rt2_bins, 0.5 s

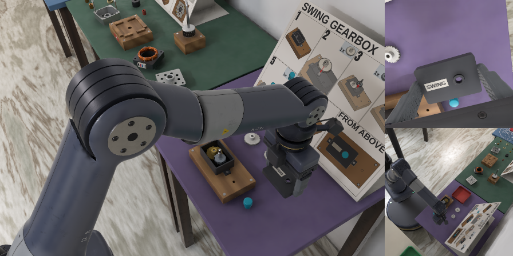R 579 105 899, 0 0 -100, 20 -98 0, 81. Camera 296 -266 1564, 15 65 -75, 95 -30 -7

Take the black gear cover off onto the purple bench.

0 129 127 93 128 128 128 90
